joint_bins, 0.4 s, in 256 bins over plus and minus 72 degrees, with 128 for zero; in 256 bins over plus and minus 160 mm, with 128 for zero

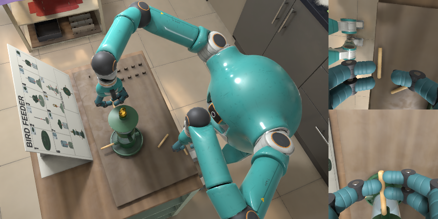R joints 133 61 -80 85 112 -100 -130, 538 -144 141, -1 2 -100, -99 -10 0, 1, tips 0 -11 130, 12 7 131, -12 8 131. L joints 130 63 -69 131 -64 90 102, 331 90 82, 0 0 -100, 100 7 0, 19, tips 0 18 130, 12 -17 130, -12 -18 131. Torso joints 380. Base. Camera 597 357 1019, -23 -41 -88, -93 37 7

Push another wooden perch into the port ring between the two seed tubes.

128 128 128 128 128 128 127 0 128 128 128 128 128 128 128 128 128 128 128 128 129 128 128 129 38 128 128 128 128 128 128 128 128 128 128 128 128 128
